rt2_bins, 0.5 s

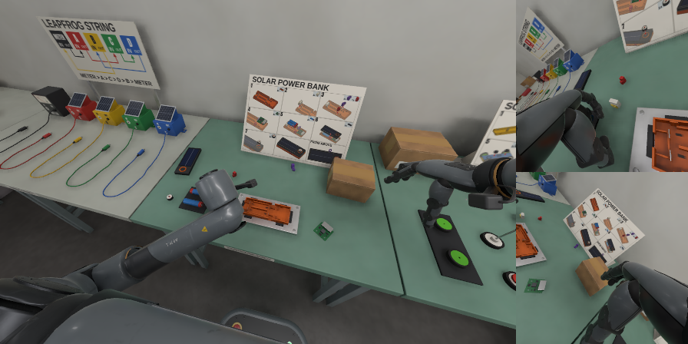R 436 -270 183, 0 0 -100, 94 34 0, 96, tips 17 -13 122, 29 106 123, 6 107 125, -18 107 121. L 434 214 26, 0 1 -100, -75 -67 0, 18, tips 18 -22 107, 26 -70 109, 6 -44 75, -13 -40 67. Base. Camera 128 17 534, 66 14 -74, 21 -98 0

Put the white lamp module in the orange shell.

0 128 128 128 128 128 128 0 128 128 128 128 128 128 128 128 128 128 128 128 140 126 135 127 128 162 206 128 128 128 128 128 128 128 128 128 128 128 128 128 128 128
